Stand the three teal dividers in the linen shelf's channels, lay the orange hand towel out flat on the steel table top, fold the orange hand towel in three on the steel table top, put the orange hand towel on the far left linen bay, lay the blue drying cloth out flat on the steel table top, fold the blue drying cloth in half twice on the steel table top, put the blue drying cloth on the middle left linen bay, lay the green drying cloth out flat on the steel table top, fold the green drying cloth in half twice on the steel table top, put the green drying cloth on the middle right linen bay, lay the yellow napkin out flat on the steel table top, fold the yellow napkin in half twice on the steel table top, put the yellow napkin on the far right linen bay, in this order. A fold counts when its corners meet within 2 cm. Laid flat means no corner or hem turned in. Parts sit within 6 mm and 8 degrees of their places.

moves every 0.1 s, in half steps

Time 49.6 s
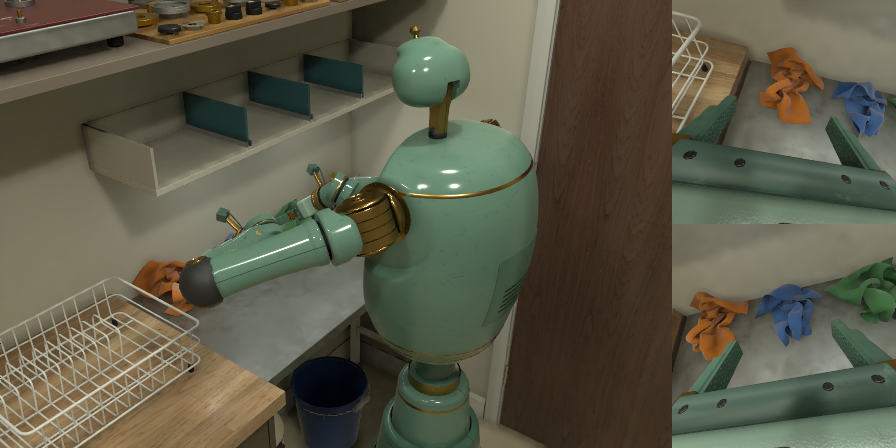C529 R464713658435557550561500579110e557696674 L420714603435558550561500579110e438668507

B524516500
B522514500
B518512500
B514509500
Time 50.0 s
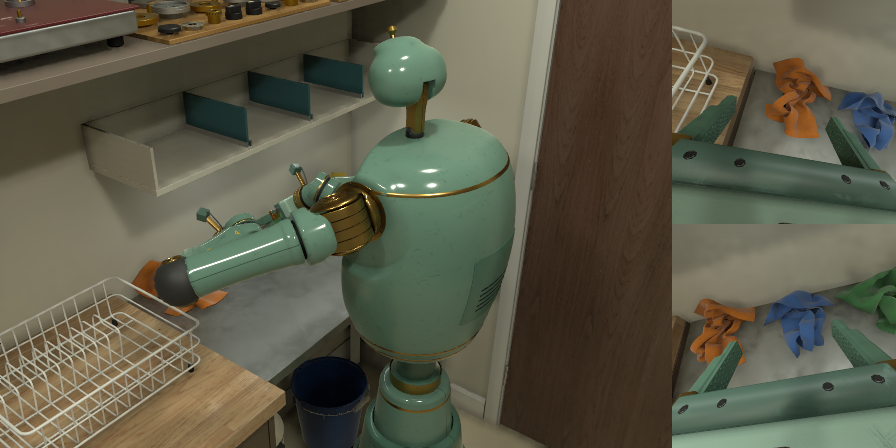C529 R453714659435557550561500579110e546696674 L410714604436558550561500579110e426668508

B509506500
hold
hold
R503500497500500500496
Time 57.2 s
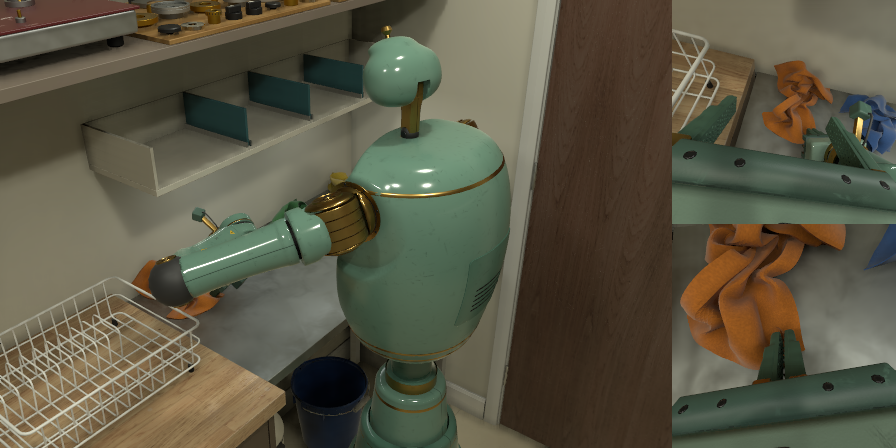C529 R413760633448582525543500590004e508691635 L408714604435558550561500579110e424668508

R517486504
R523484509
R525480510
R525480508
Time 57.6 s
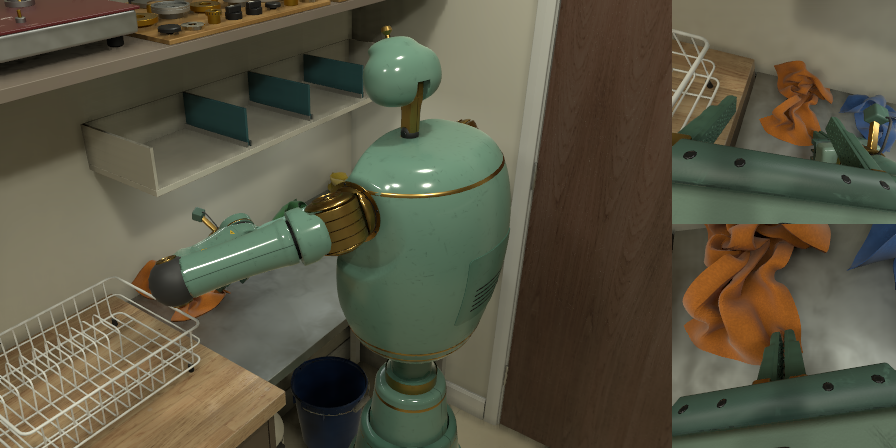C529 R418757635448582525543500590004e512693644 L408714604435558550561500579110e424668508

R516488506
hold
hold
hold
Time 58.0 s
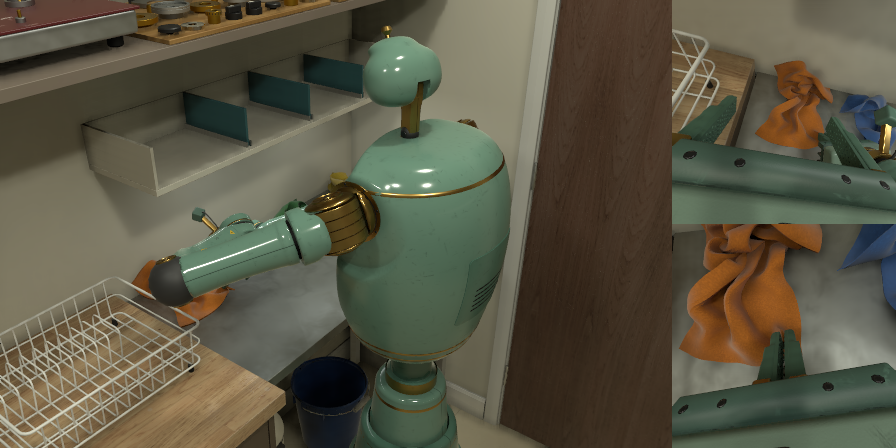C529 R420755635448582525543500590004e514694647 L408714604435558550561500579110e424668508

hold
hold
L502518493497504497493
L503540487494508493478
L501562481491512490500
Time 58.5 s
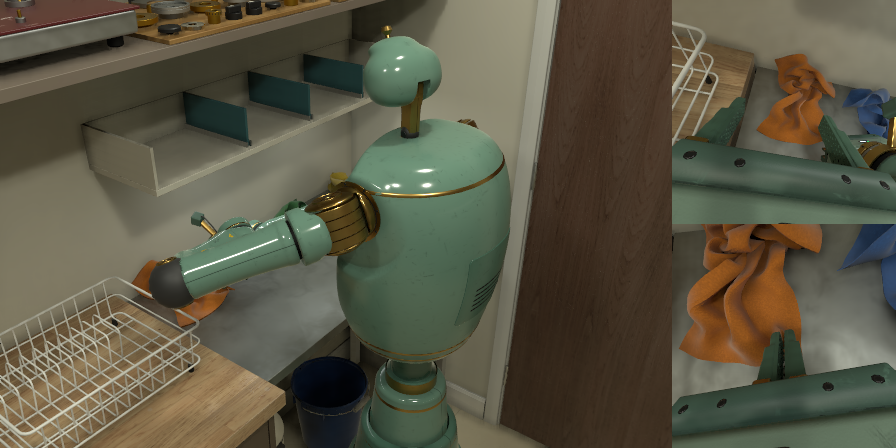C529 R420755635448582525543500590004e514694646 L408717603437560550563500578090e424669506

L501576479486514487482
L499584482484516486500
L500586485483518484487
L500576492486518485500
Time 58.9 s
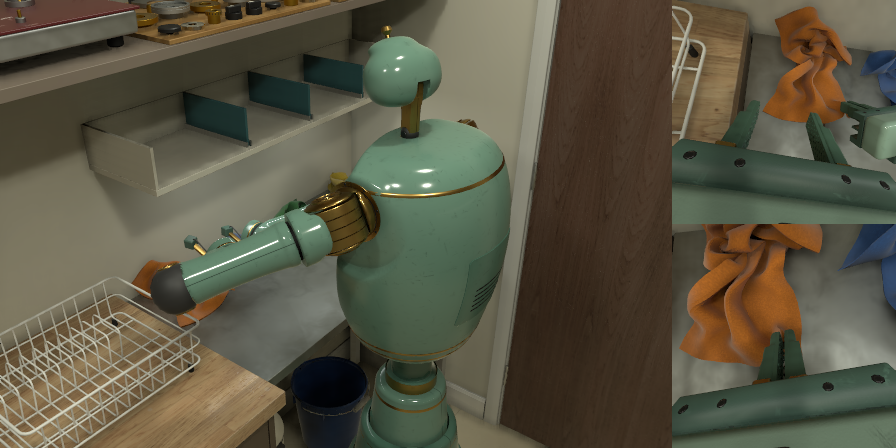C529 R420755635448582525543500590004e514694646 L408736599451572550572501569057e425670504

L500568498488516486494
L494562508492512492500
L487560520493508496494
L483558529495506495500
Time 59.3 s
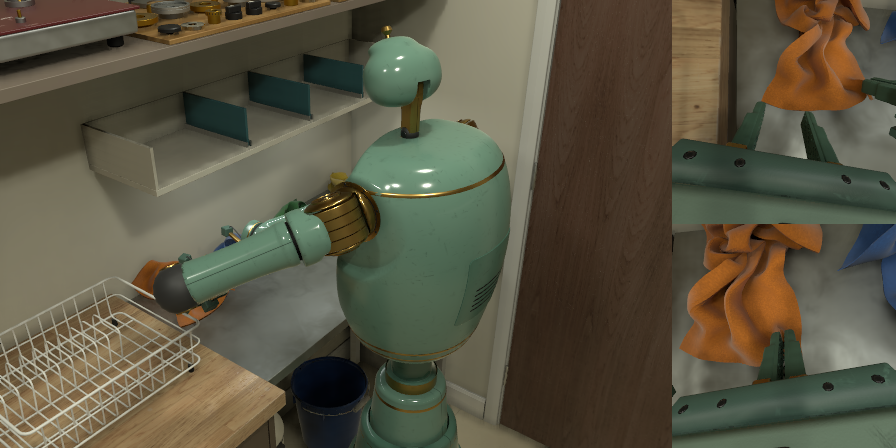C529 R420755635448582525543500590004e514694646 L407750600461578549579501562045e425673510

L480550536495506495494
L481540532495506497500
L486532526495506497500
L492522517
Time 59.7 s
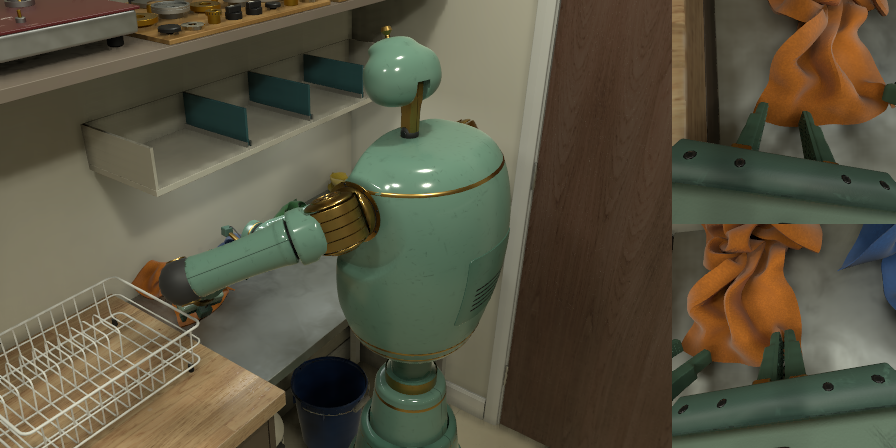C529 R420755635448582525543500590004e514694646 L402760607466581547581500558039e425676520

L494512510498502499500
L497508505
L499504502500500500497
L500504500500500500496
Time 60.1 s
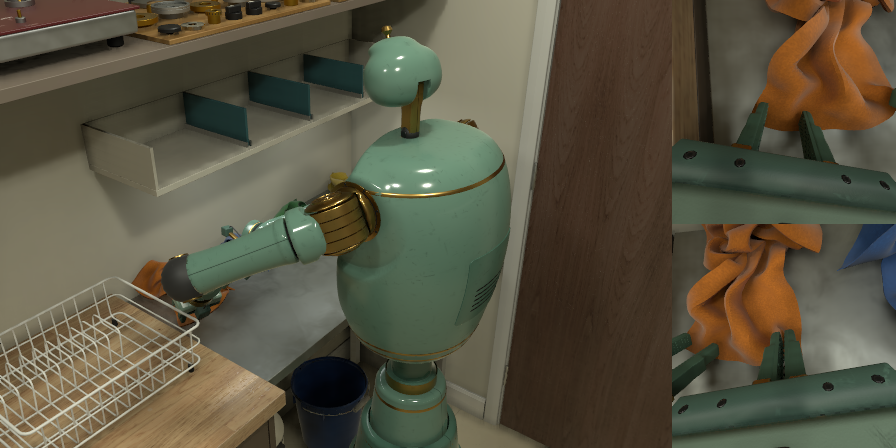C529 R420755635448582525543500590004e514693646 L402762609467582547582500557038e425677523

hold
L500504498500500500503
hold
hold
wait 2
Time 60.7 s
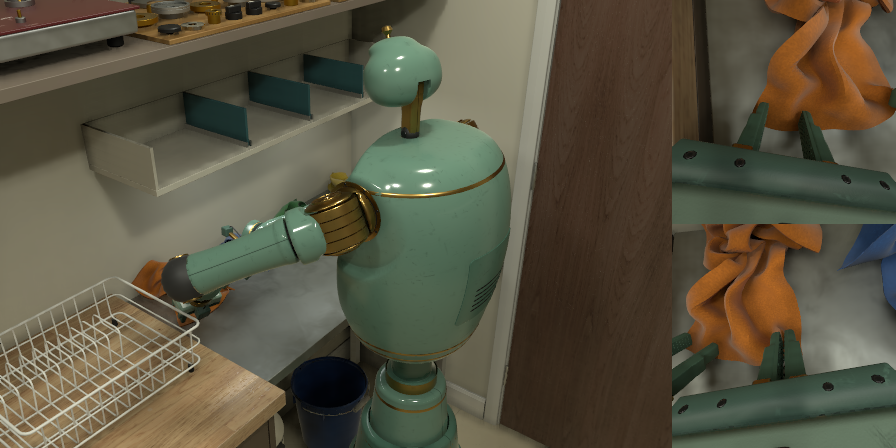C529 R420755635448582525543500590004e514694646 L402762609467582547582500557038e425677523

L500504498500498500492
hold
hold
hold
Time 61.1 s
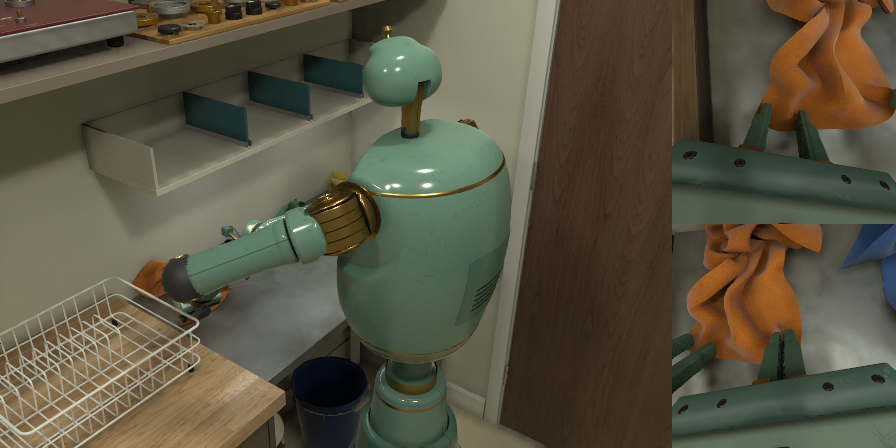C529 R420755635448582525543500590004e514694646 L401762609467581547582500558030e425677523

L500504500498500500494
hold
hold
hold
L500504498500500498493
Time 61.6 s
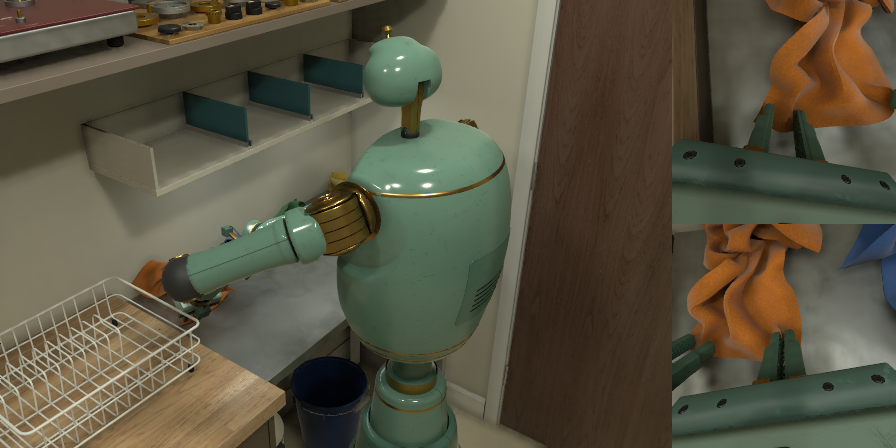C529 R420755635448582525543500590004e514694646 L401762609467582547582500558024e425677523

hold
hold
hold
L500504498500500500493
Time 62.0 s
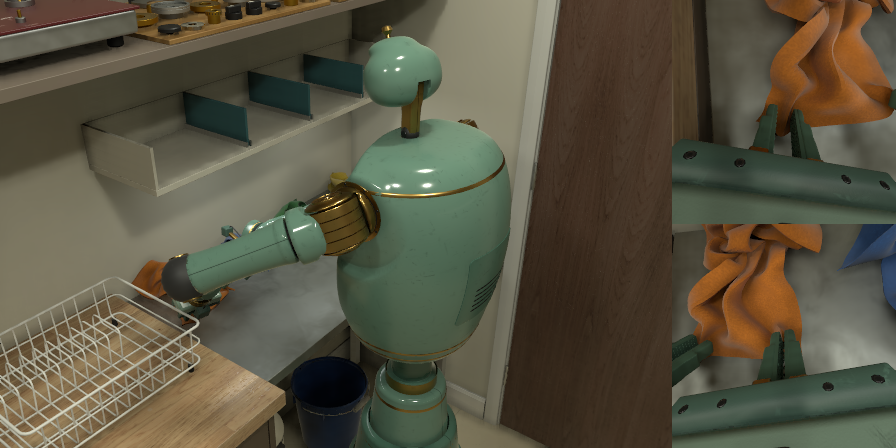C529 R420755635448582525543500590004e514694646 L401762609467582547582500557011e425677523

hold
hold
hold
L500504498498498500496
hold
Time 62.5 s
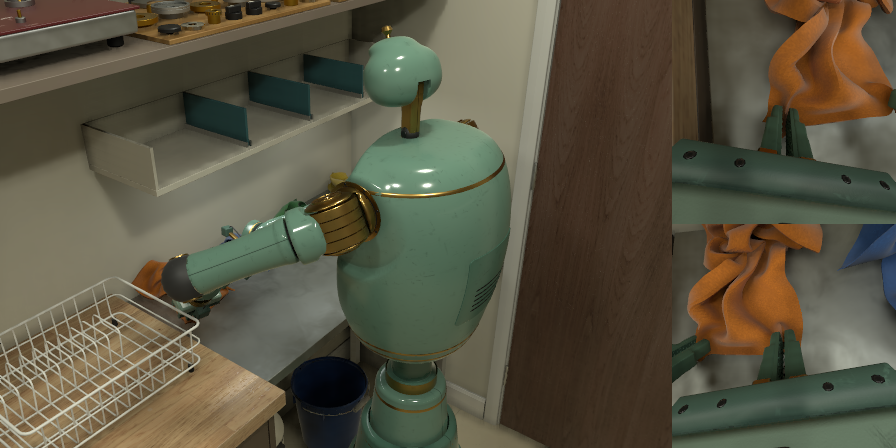C529 R420755635448582525543500590004e514694646 L401762609467582547582500558007e425677523

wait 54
L500502498
L500500498
L500496498
L500492498
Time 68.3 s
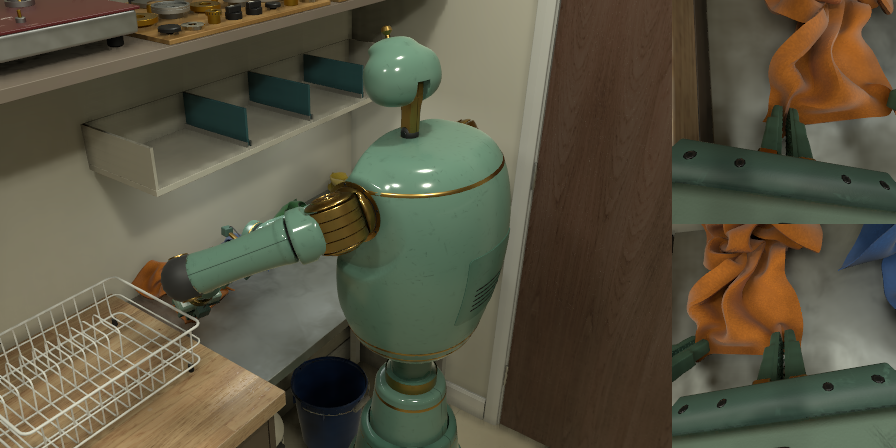C529 R420755635448582525543500590004e514694646 L401762609467582547582500558006e425676523

L499484496
L501478496
L502474493
L504472493
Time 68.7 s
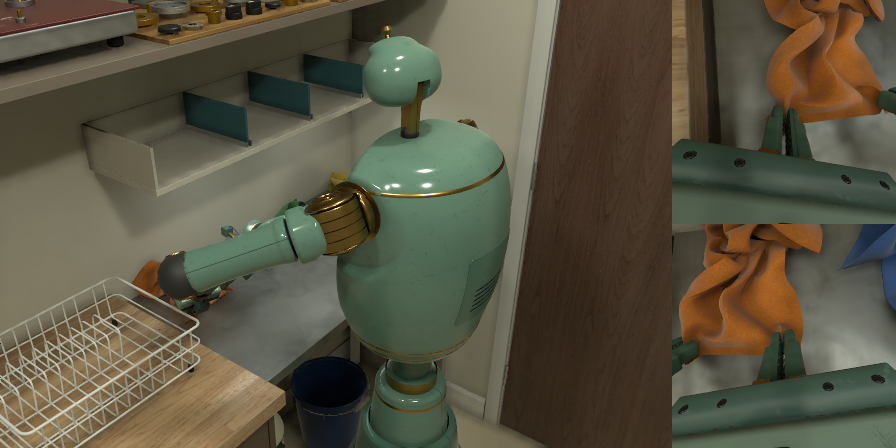C529 R420755635448582525543500590004e514694646 L402757608467582547582500558006e424674521

L503480495
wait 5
L500498498
hold
hold
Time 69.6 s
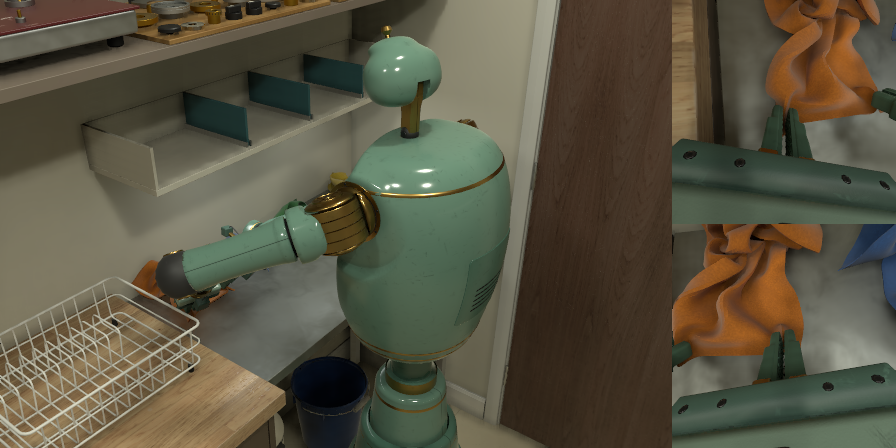C529 R420755635448582525543500590004e514694646 L402755607467582547582500558006e423672520

hold
R505490497 L501492498
R509480496498500500500 L505482495501498498500
R515472494496500499500 L510472491501498496500
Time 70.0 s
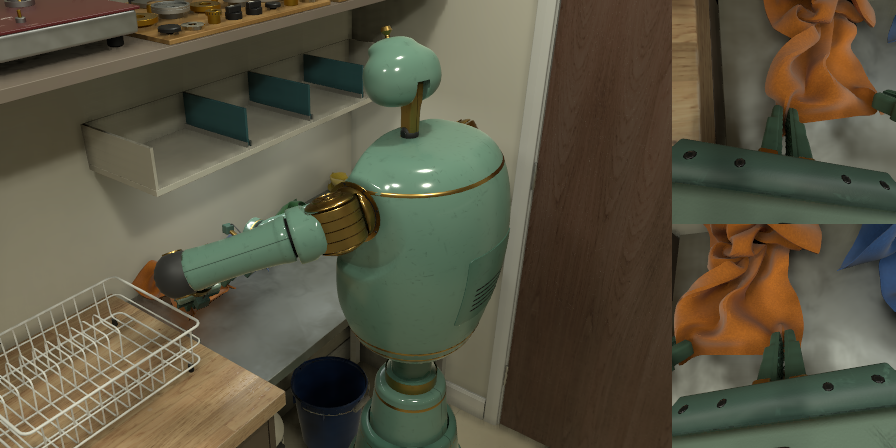C529 R421753635448582524543501590004e515694648 L402753607468582547581499558006e423672519

R518464491494500500500 L514464490500496494500
R522458488494500500500 L518458489500496494500
R523454486493500498500 L517452485500494494500
R523452484493500498500 L520452482500494492500e495466481
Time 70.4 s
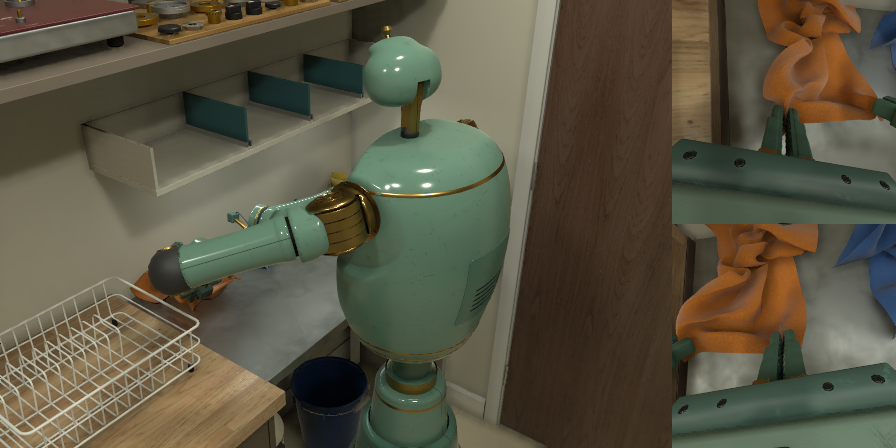C529 R425743632449584519543506590004e518694653 L406743604470583546579494561006e422667514

R524452481493500498500 L523454484500494492500
R526454481491500498500e507492521 L522456482500496492500
R528456478 L524456479498496492500
R528456478496500499500 L524456479
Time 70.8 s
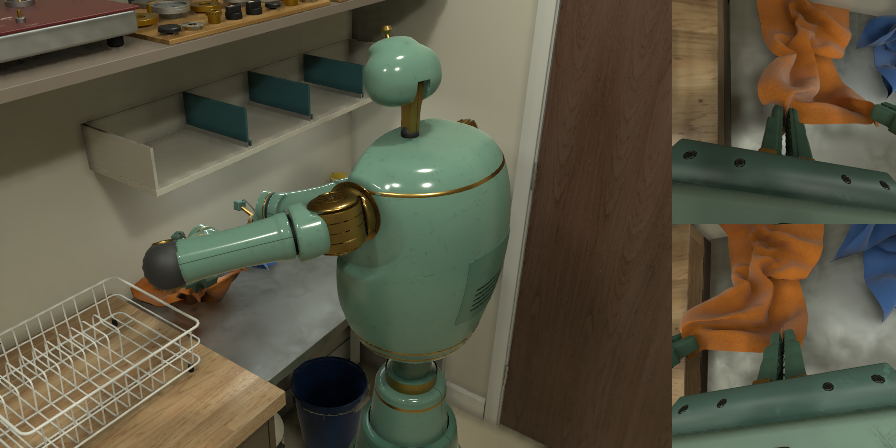C529 R431733627449585515543510590004e520692657 L411733600473585545576490564006e422660509

R528454478 L524454479500498498500
R528456478 L526456479
R529454478 L526456479500500500500
R530456480 L528456478
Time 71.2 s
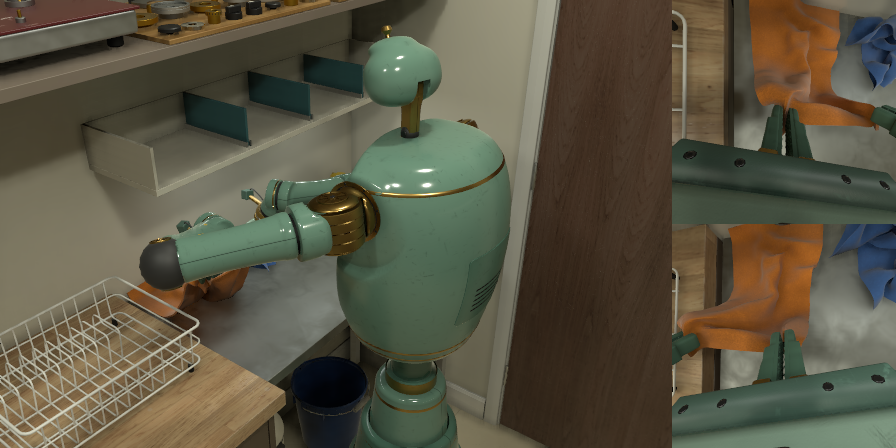C529 R437725623449585514543511590004e521691659 L416725596473585545576490564006e423656503

R532458479 L529458478
R529464478 L526462479
R526470481 L522466482
R521476484 L519472487
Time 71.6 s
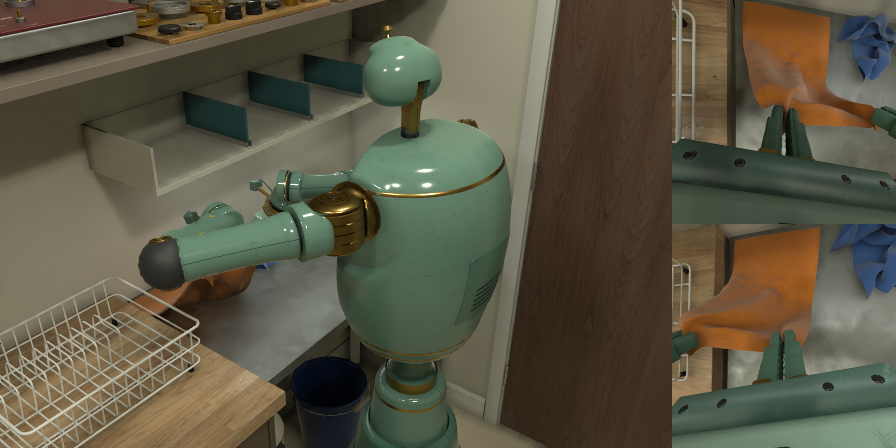C529 R443717619449585514543511590004e520690660 L422717592473585546576490564006e424652498

R514482490 L516482492
R507490496 L509490496
R504496499
hold
hold
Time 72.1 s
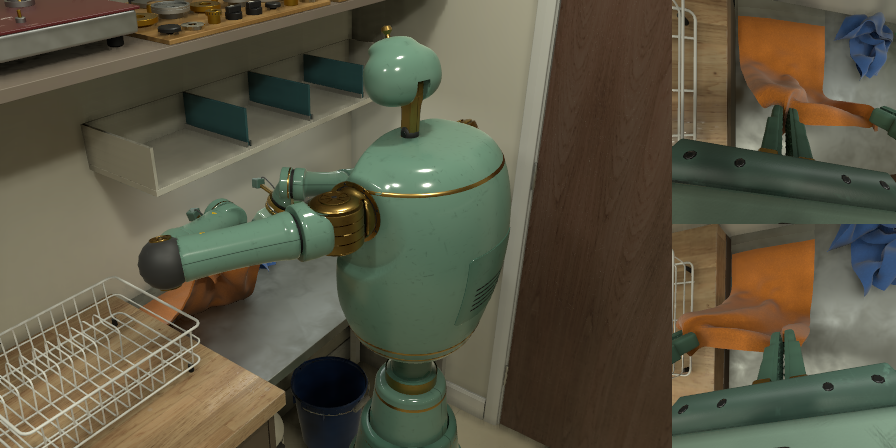C529 R445714618449585514543511590004e520690660 L424714591474585545576490564006e424651497

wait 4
R507506494500500498500 L505506495498500499500
R513512486499500496500 L511512487497500497500
R518520481497500495500 L519520479497498495500
R523526476494502493500 L526528473494498493500
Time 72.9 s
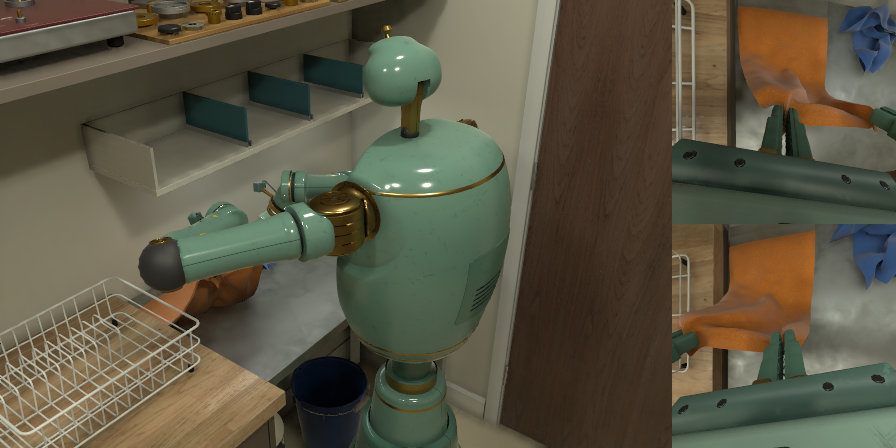C529 R447717615451586513544511589004e520691659 L426717589476587544576489564006e425652496

R527532470494502491500 L529534470494498491500
R531536467491502490500 L531536469494498491500
R533538467491502490500 L531536469492498492500
R531536469492502492500 L530536472491498490500
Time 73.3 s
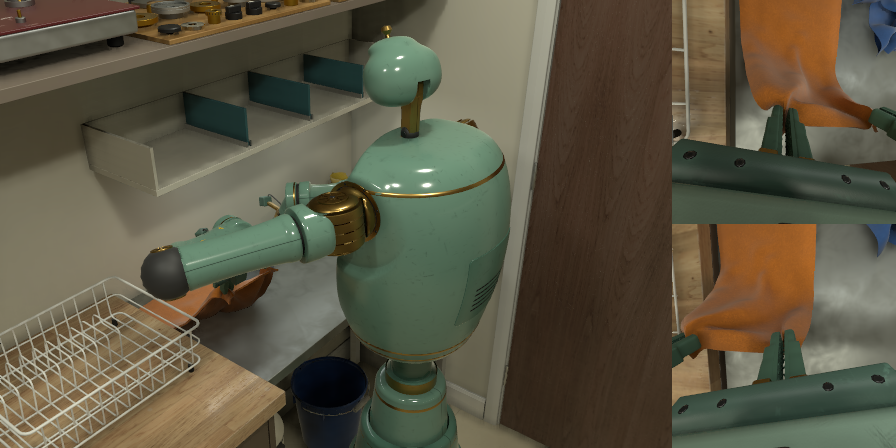C529 R453725608458590509546513588004e522695657 L433725582481590539574487566006e426655494

R532536471494500491500e513526484 L530538472493498489500
R532536471493500489500 L530538472493498489500
R532536473491502490500 L532538471491498490500
R529536476491502490500 L530536474492498492500
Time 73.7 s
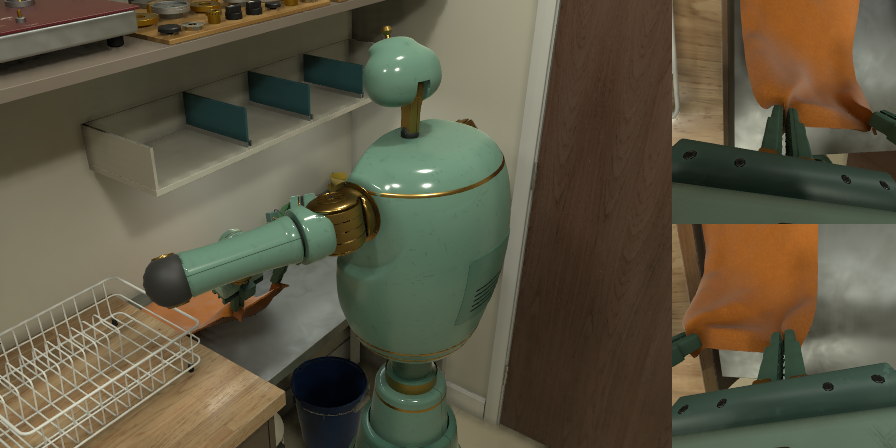C529 R460733602464593504548514587004e524700654 L439733576487593534572485568006e427658492

R529538478491502490500 L529536476494498491500
R529538476492502492500 L529536476493498489500
R529540476492502492500 L528538474493498489500
R529542476492502492500 L528540474496498491500e502510500
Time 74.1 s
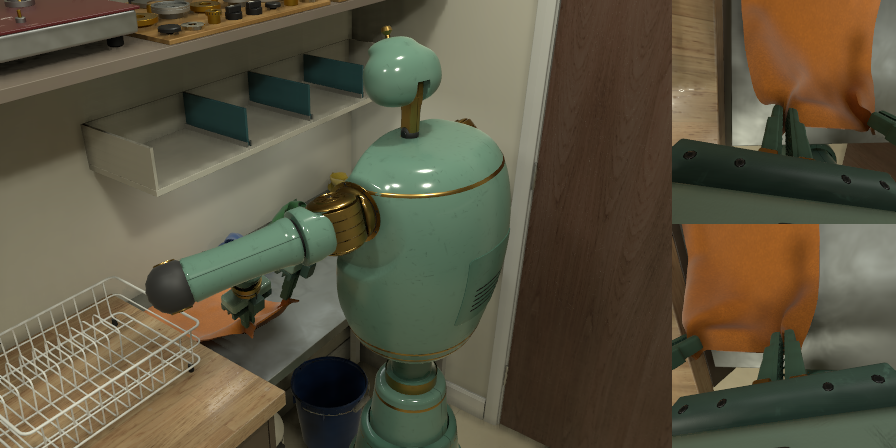C529 R466741597470596499550517585004e528704652 L446742571494596529570484570006e427661492

R529542478492502494500 L529540476496498491500
R528540480492502494500 L527540477496498491500
R528538480492502494500 L527538477494498491500
R528538478492502492500 L526534479494498491500
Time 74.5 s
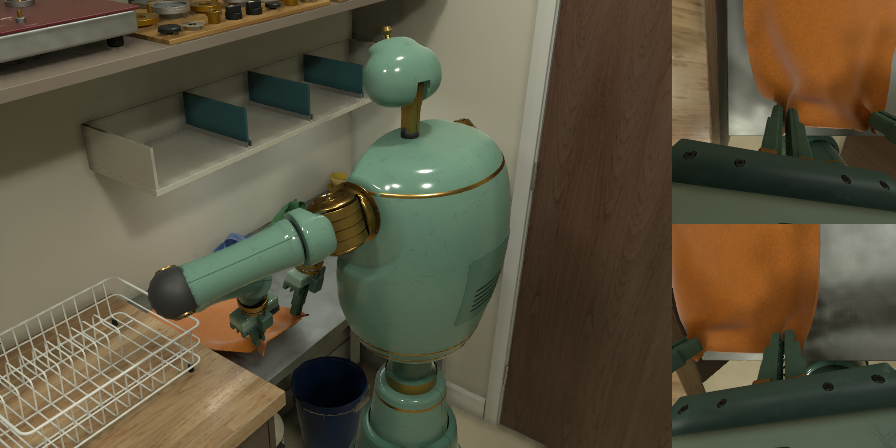C529 R472750593475597494552519583004e533709650 L452751566500597525568481571006e428664492

R524532481492502492500 L522532482496498491500
R521528484492502494500 L520530482496498491500
R519524485 L519524487
R515520486498500499500 L516520490499500496500
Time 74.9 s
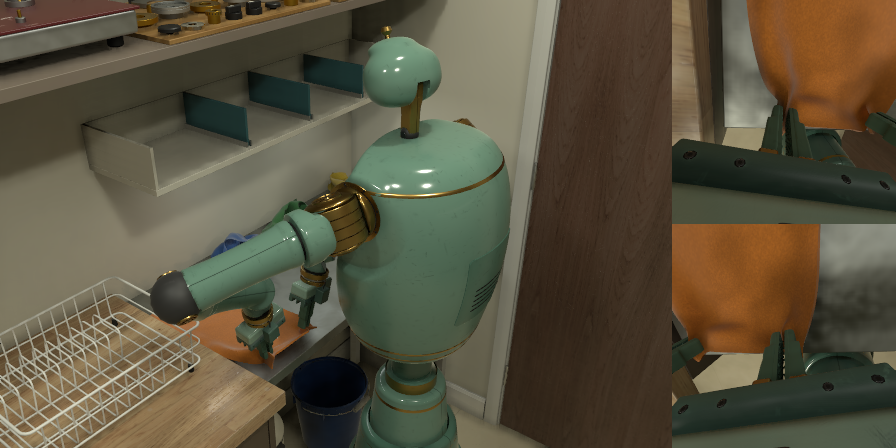C529 R477757589480597489554521581004e536711649 L456757562505597523566480573006e428667493

R512516491 L512516491500500498500
R510512491 L508512492
R507508494 L505508497
R503504497 L503504497
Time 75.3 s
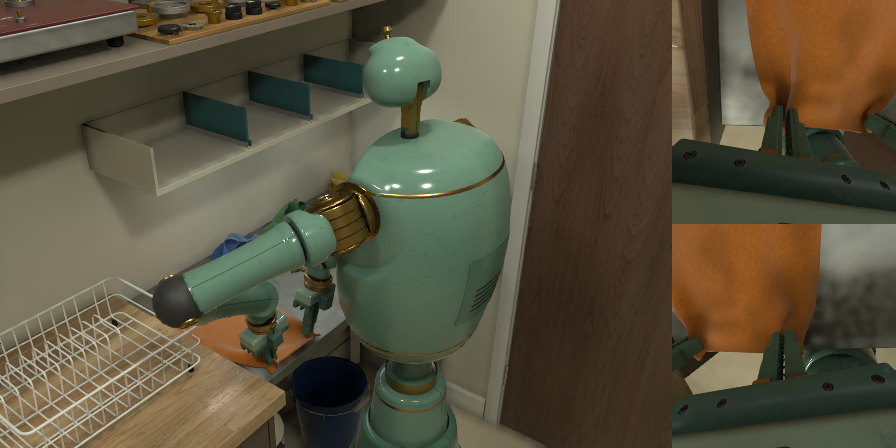C529 R479760587480597489554521581004e537713648 L458760561506597522565479573006e429669493

R504502499
L502500500
hold
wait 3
R500500502
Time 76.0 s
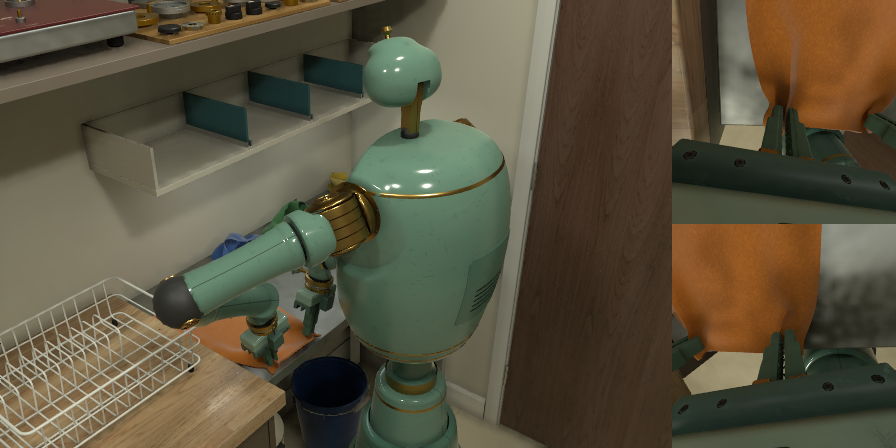C529 R479760587480597489554521581004e538713648 L459760561506597522565479573006e429669493

R499500502
hold
hold
hold
R502500500500500500511 L500500500500500500509
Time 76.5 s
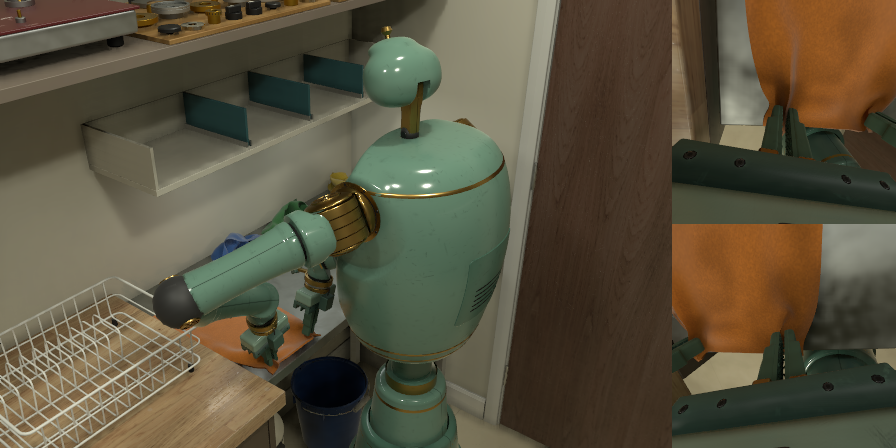C529 R479760587480597489554521581004e537713648 L459760561506597522565479573006e429669493

hold
hold
R500498500 L502498500
R500498500500500500515 L502498500500500500515
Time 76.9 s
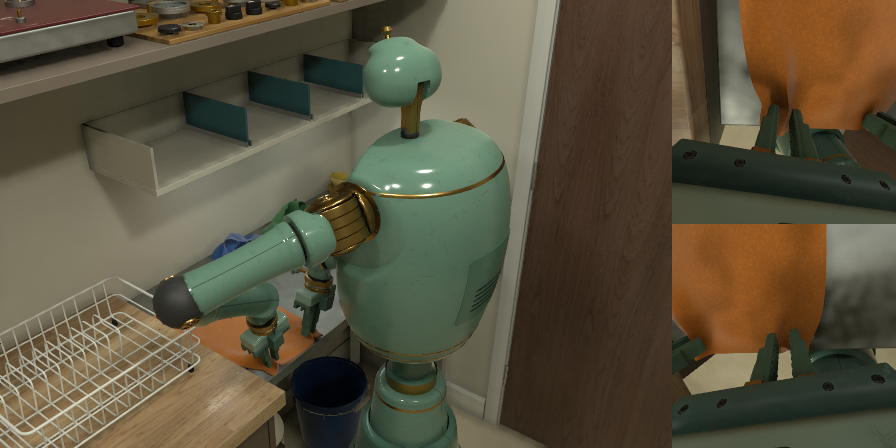C529 R479760587480597489554521581015e538713648 L459760561506597522565479573015e429669493

hold
hold
hold
R500500500500500500515 L500500500500500500515
hold
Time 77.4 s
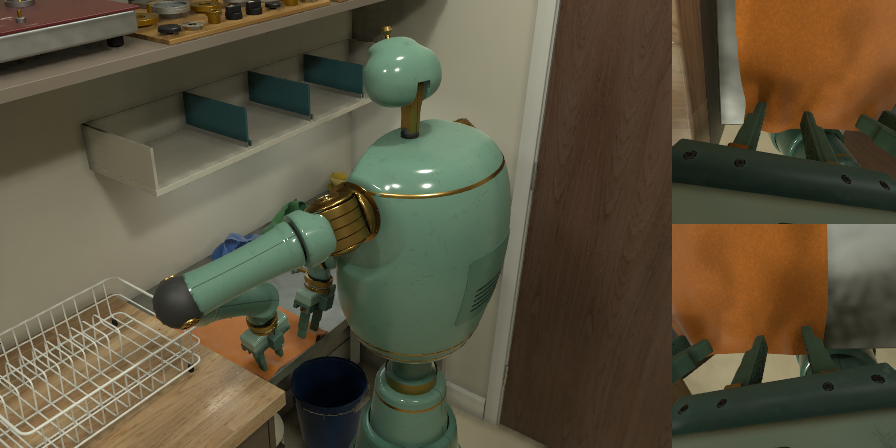C529 R479760587480597489554521581045e537713648 L459760561506597522565479573045e429669493

hold
hold
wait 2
R500490502e503500497 L500490500
R501478504 L498480499
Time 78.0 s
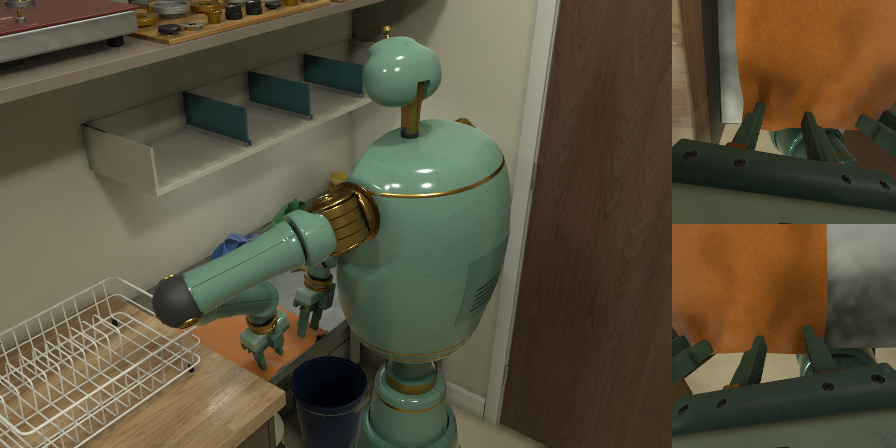C529 R479759588480597489554521581045e538713648 L458759561506597522565479573045e429669492

R500468506 L494470500
R497462511502500501504 L490462502500500502504
R492456517508502508500 L483454506504498509500
R487452520514504515505 L477452508511496518509
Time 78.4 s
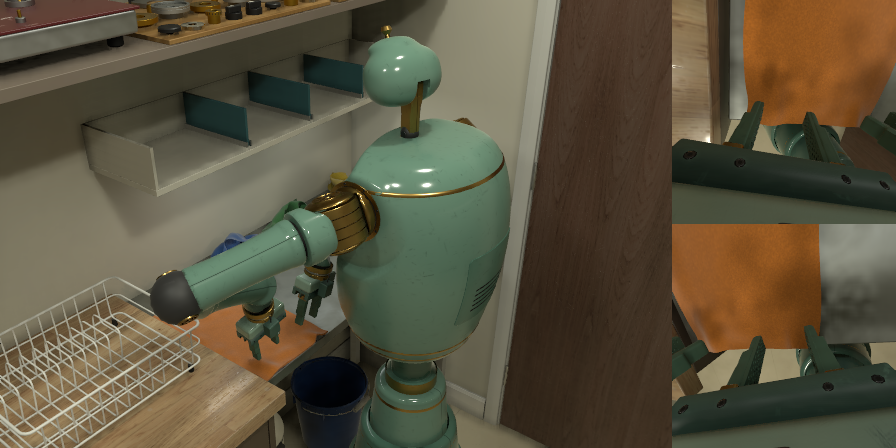C529 R477750591476597493554520582054e536711650 L455750562501597525566480573054e429664489

R479452524519504518500 L472454513514496523500
R477458524519504518500 L471458516514496523500
R486476516513504511500e501508487 L482474511510496514500
R495492505e518524473 L493490504503498505500
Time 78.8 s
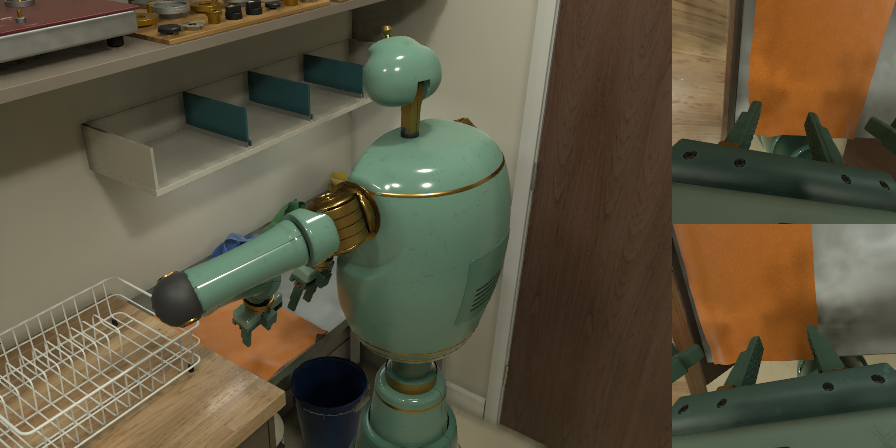C529 R474743595466594504555517582054e534709649 L451743564488594532566483573054e431662485

R500498500502500501504e523528469 L498498500500500502504
R492488508506500507500e520522472 L489488505504498507500
R483474521511502512500e514518474 L477476514508496516500
R481472523514504513500e507512478 L475474517510496516500
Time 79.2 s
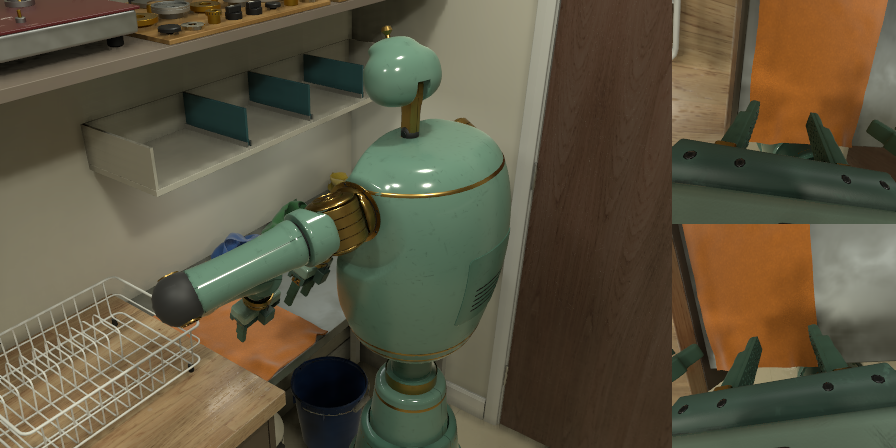C529 R471740597461591509555515582058e538714643 L447740566481591536566485574058e431662485

R484480519513504511500e502508485 L481480513507498513500
R490488509e500504492 L487488507504500507500
R497494503503500503505 L495494503503500503505
hold
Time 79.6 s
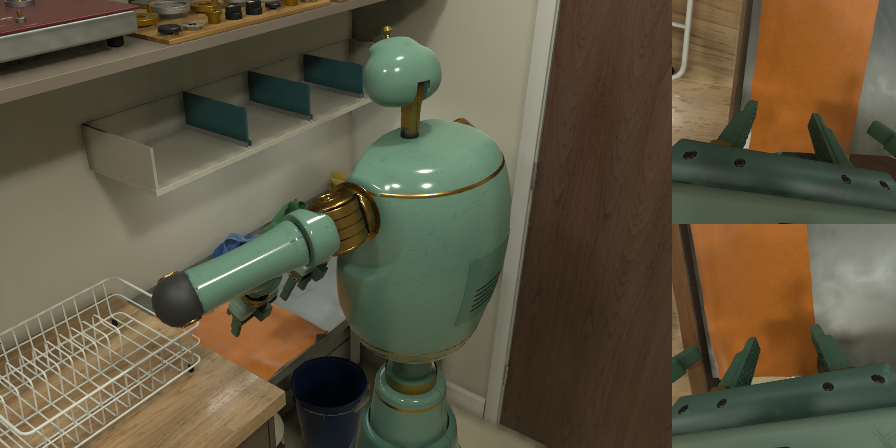C529 R469737599457589514555514582063e538715641 L445738567476589538566486574063e432662484

R502500500500500500497 L502500500500500500497
hold
hold
R488496511502500501500 L488496509500500502500
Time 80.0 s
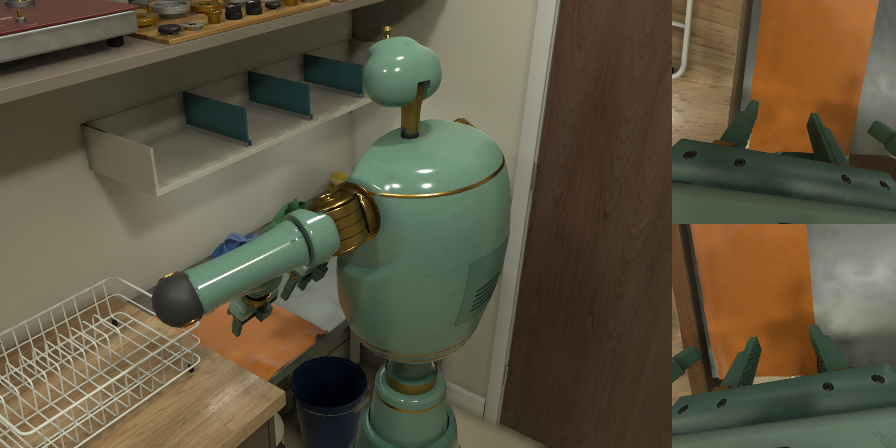C529 R469737599457589514555514582060e538715641 L445738567476589538566486574060e432662484

R474492521505500503496 L476490521501500506496
R459490533507500504500 L461486533502498510500
R449486542508498506497 L449484542505498511497
R443480550510498508500 L440480548505500511500
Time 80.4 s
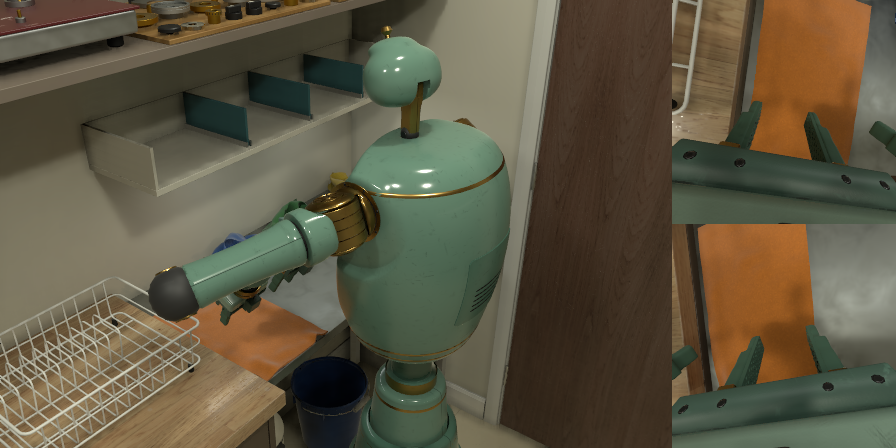C529 R461735605454587518554511583053e534711645 L437735574471587540566489574053e429662488

R437476553511498510497 L435478552505500513497
R434476556511498510500 L431476555506498515500e481492540
R434476558513498509497 L432476557506498515497
R432474559513498511500 L430476557506500515500
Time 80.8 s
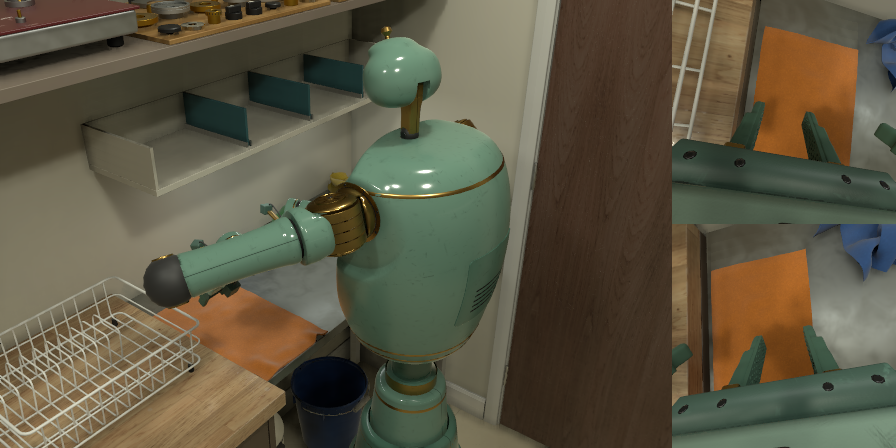C529 R445730619448581526552507585047e527704651 L420730587461581543567493574047e425660496

R429474555513498511497 L431476555506500515497
R429476553513498509500 L433476552506498515500
R431476553513498509500 L435476552506498515497
R438478549511498510500 L440478548505500513500
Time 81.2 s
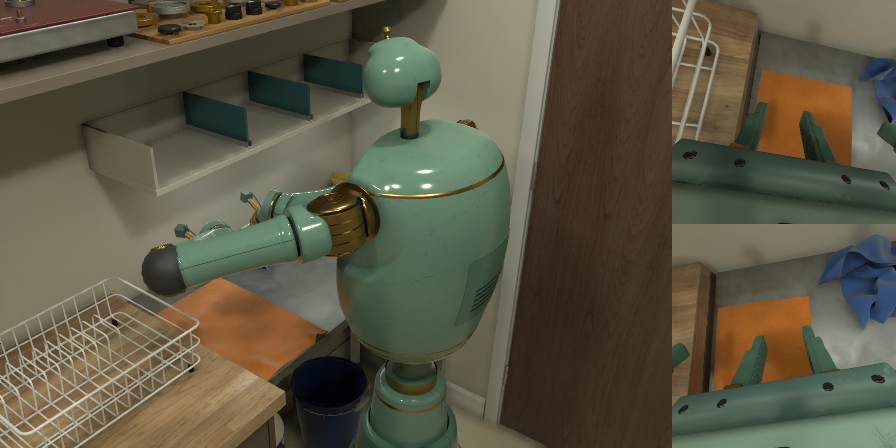C529 R430725631442575532551502586044e520695655 L405725598452575546567497574041e423660504

R447480544509498510496 L447482543505500511500
R459484533508498506500 L461486533502500510500
R471488522505498505500 L471488524502498508500
R486494510 L485492512
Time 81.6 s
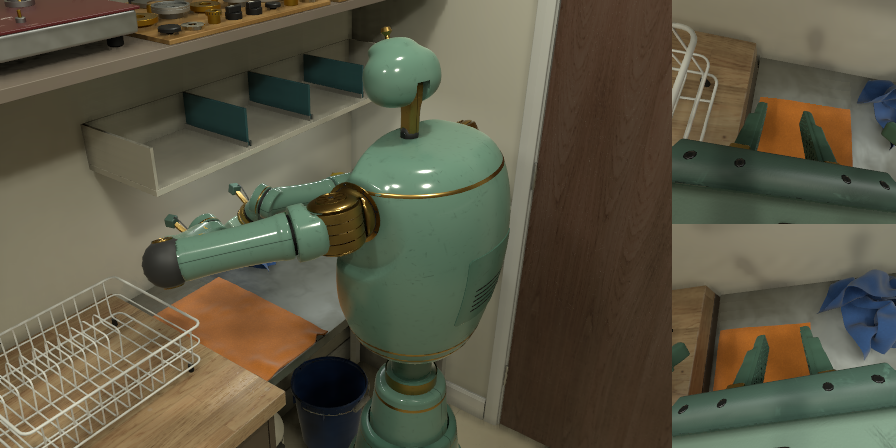C529 R421722637439571535550500587040e516690656 L397723605448571547566500575041e421660510

L497496503502500501503
hold
L501500498500500500497
hold
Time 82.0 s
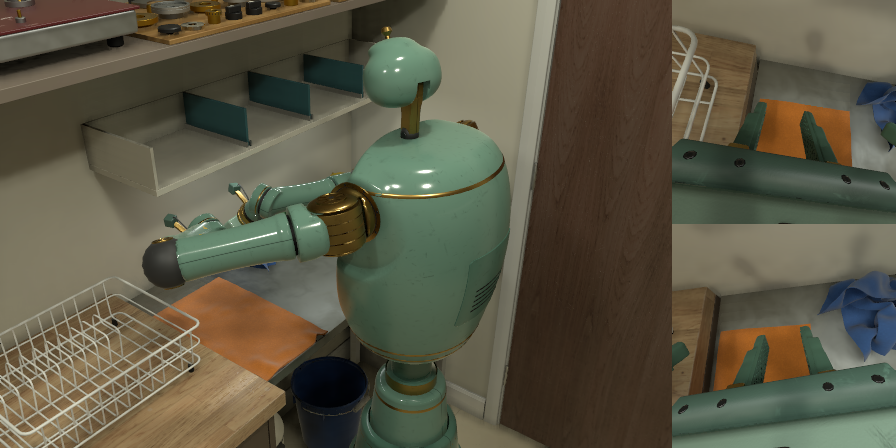C529 R421722637439571535550500587040e516690656 L397723605447571547567500575040e421660510

hold
R500498500
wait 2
R502502500
R504512501e504512499 L500510502e500514500
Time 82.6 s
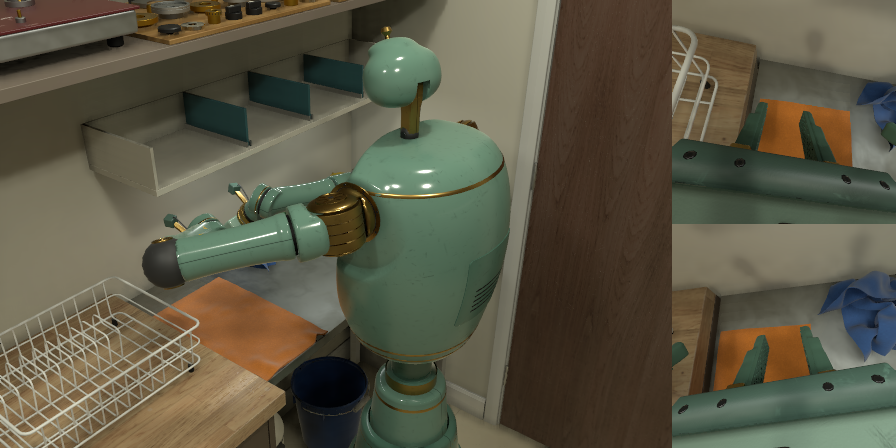C529 R421723637439571535550500587040e516690656 L397723605447571547567500575040e421660511

R504528501e502532500 L500526502e501540498
R502542500e500546500 L500542500e501562496
R500552500e498552500 L500552500e500568494
R498550500e498552500 L498550500e501566496
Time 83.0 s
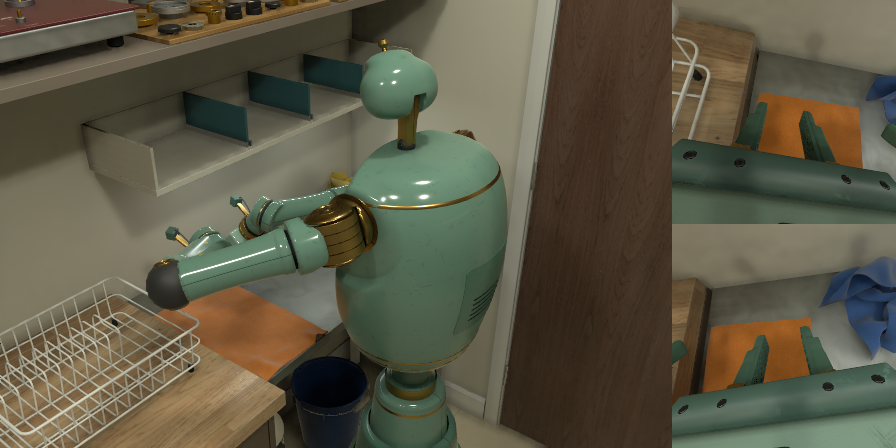C529 R421733637439571535550500587040e517698656 L397733605448571547567500575040e422671510

R500544500e496550501 L500544500e499560496
R502538500e497548503 L502538500e499556494
R502536500e497548503 L501536498e499558494
R500530500e495548503 L500528500e499554494
